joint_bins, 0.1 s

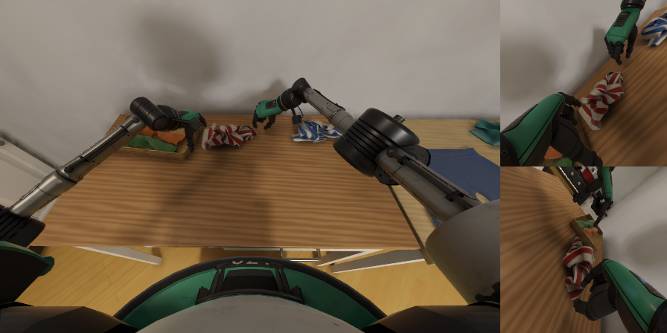R joints 71 4 -58 18 102 -63 -97, 646 -47 898, 22 13 -97, 2 99 13, 13, tips 15 27 124, 15 67 125, 6 43 74, -10 40 66, -21 40 59. L joints 36 48 -41 107 38 -61 28, 537 188 948, 10 -3 -99, -96 26 -10, 72, tips 15 12 123, 15 -106 123, 6 -44 74, -10 -40 66, -21 -39 60. Torso joints 332. Base. Head 0 52. Camera 94 0 1379, 58 0 -81, 0 -100 0

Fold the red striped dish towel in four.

127 135 125 142 128 129 137 35 128 128 128 128 128 128 128 128 128 128 128 128 128 128 128 130 129 130 131 130 125 128 190 128 128 128 128 128 128 128 128 128 128 128 128 128 128 128 123 128 128 128 128 128
